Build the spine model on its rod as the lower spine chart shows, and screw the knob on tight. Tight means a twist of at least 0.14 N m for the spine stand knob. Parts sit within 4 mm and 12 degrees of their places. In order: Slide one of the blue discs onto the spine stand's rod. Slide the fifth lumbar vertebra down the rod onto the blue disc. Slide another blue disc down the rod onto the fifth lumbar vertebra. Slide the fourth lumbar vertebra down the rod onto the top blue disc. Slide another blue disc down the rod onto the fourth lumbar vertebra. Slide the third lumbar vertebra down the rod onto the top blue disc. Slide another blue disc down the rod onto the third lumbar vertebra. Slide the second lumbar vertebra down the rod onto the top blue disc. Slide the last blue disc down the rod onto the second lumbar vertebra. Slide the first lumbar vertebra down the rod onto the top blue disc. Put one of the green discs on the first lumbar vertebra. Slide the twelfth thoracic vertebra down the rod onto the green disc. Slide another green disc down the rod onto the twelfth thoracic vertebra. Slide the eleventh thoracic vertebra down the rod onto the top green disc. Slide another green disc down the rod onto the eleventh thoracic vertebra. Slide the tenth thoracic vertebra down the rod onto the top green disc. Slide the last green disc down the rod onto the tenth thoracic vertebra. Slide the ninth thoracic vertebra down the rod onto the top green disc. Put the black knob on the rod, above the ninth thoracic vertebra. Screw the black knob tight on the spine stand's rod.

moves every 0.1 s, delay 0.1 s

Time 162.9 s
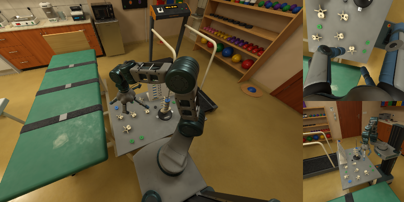C552 R460645347501600500494500400070t500455658i624500638m500544657r376500638e523556319 E478552

R487531494500482501500
R488532496500482500500
R490533496500482500500
R492533497500482501500
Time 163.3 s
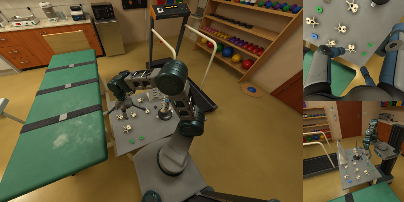C552 R456657345501600500517500401070t500455658i624500638m500544657r376500638e514560321 E478552

R492533497500482501500
R492533497500482501500
R493534497501482500500
R495534497501482500500e483516502
